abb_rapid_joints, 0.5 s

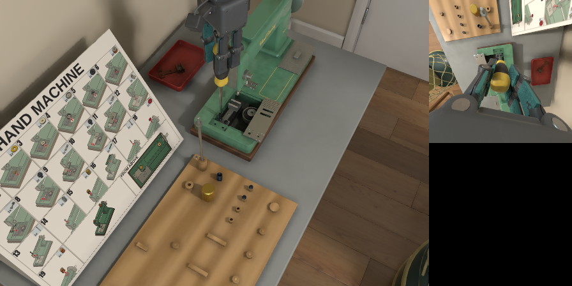R joints 119 11 57 66 127 80 -9, 902 9 237, 0 1 -100, 78 -63 -1, 27. Torso joints 528. Base. Camera 727 605 840, 17 -54 -82, -96 -29 -1
MoveAbsJ [118.8,11.5,57.3,65.7,127.3,80.3,-8.6], vmax, fine, tool0;
g_MoveTo 27.4;
Set_torso [528.0];
Set_base [0.0,0.0,0.0];

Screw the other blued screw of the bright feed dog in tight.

MoveAbsJ [114.5,13.7,65.8,65.7,119.5,84.5,-65.8], vmax, fine, tool0;
g_MoveTo 0.0;
